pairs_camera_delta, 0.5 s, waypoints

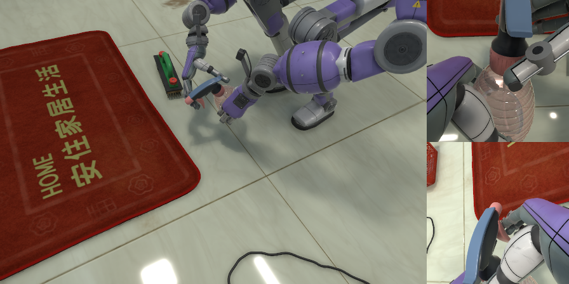R -9 -143 870, 63 78 1, -76 61 22, 96, tips 15 -11 124, 21 104 125, 4 104 125, -12 104 122. L 59 -125 946, 1 -12 99, 63 -77 -10, 81, tips 15 -1 124, 21 -96 125, 4 -97 125, -12 -91 122. Base. Camera 775, 9 -62 -78

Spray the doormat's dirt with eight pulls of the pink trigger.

R: position x=+3 y=+4 z=+0 rotation rx=+0.0 ry=+0.0 rz=+0.1 thumb thumb_x=+0 thumb_y=+3 thumb_z=+1 index index_x=+0 index_y=-3 index_z=+0 middle middle_x=+0 middle_y=-2 middle_z=+0 ring ring_x=+0 ring_y=-2 ring_z=+0 | L: position x=+0 y=+0 z=+0 grip=-15 thumb thumb_x=+1 thumb_y=-46 thumb_z=-7 index index_x=-1 index_y=+29 index_z=+0 middle middle_x=+0 middle_y=+15 middle_z=-1 ring ring_x=+1 ring_y=+4 ring_z=+0
